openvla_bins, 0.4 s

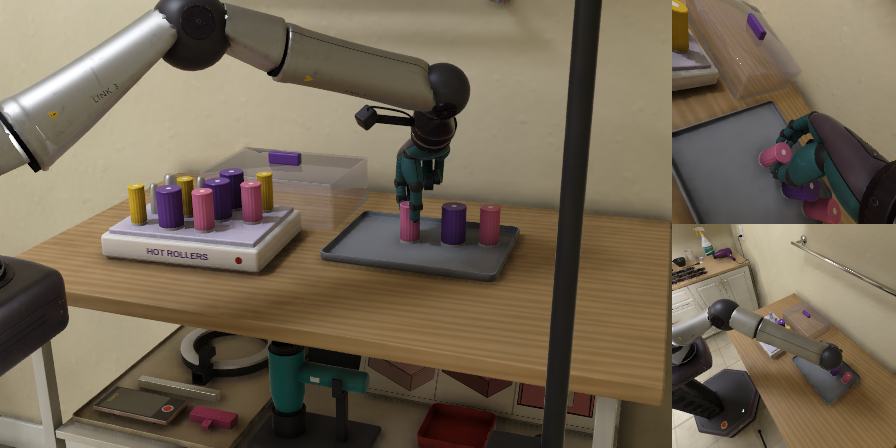R 119 -25 1333, 2 94 34, -13 -34 93, 27, tips 15 25 125, 24 68 125, 6 67 126, -10 40 66, -21 39 59. Base. Camera 488, -2 -94 -34

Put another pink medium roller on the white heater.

128 128 128 128 128 128 26 129 139 125 127 126 127 128 122 126 128 128 126 129 129 125 128 128 128
